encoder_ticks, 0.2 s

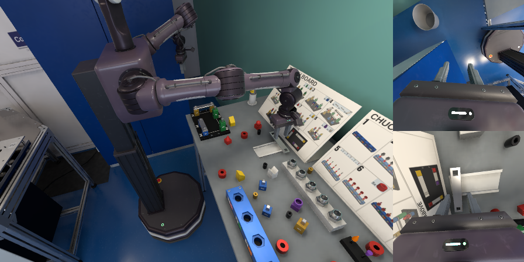R joints 95 17 -122 43 -71 25 30, 647 -242 69, 0 -1 -100, -100 1 0, 40. L joints 115 3 106 108 65 18 -48, 322 533 142, -1 0 -100, -43 -90 0, 46. Torso joints 790. Base. Camera 180 -795 707, 10 74 -66, 97 -22 -11
3125,2240,655,2539,1244,2332,2388,40,3353,2087,3256,3280,2791,2256,1504,46,790,0,0,2048

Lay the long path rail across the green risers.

3090,2212,640,2473,1259,2351,2380,40,3353,2087,3256,3280,2791,2256,1504,46,790,0,0,2048
